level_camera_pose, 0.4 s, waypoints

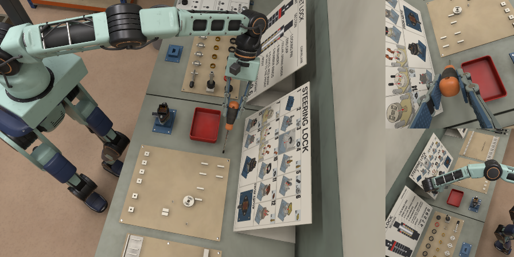R 132 822 524, -13 86 -50, -97 -1 22, 31. Base. Camera 1768, 0 87 49, 100 0 0
R533705381487586450403499522031 B500500500

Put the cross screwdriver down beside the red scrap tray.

R536722393495597477403500523027
